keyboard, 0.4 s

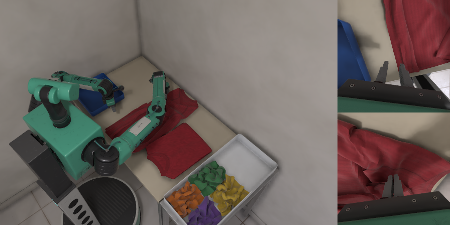R -27 1483 1269, 19 98 -10, 47 0 88, 3. L -359 1401 1128, 8 100 2, 29 -1 -96, 28. Base. Camera 1543, 0 79 61, 100 0 0

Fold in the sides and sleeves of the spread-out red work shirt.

R> d1 f12 x1
